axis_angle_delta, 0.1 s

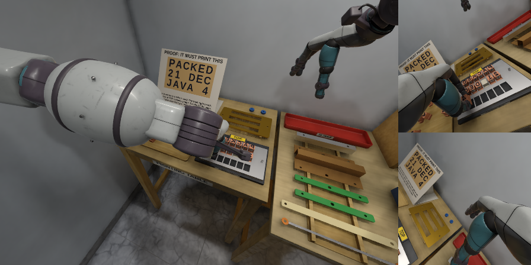R 685 -369 254, 0 0 -100, 100 0 0, 119, tips 21 -14 152, 30 130 154, 6 130 154. L 571 -76 69, 10 -1 -100, -93 37 -9, 4, tips 22 -41 153, 24 -75 155, 9 -56 78. Base. Head -3 46. Camera 244 -4 490, 70 -3 -72, -5 -100 0

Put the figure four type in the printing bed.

right position: 0.0 0.0 0.0; thumb: 0.0 0.0 0.0; index: 0.0 0.0 0.0; middle: 0.0 0.0 0.0
left position: 0.0 0.0 -0.5; gripper: 0.0; thumb: 0.2 -1.3 -0.4; index: 0.2 1.2 -0.4; middle: 0.0 0.0 0.0
base: 0.0 0.0 0.0
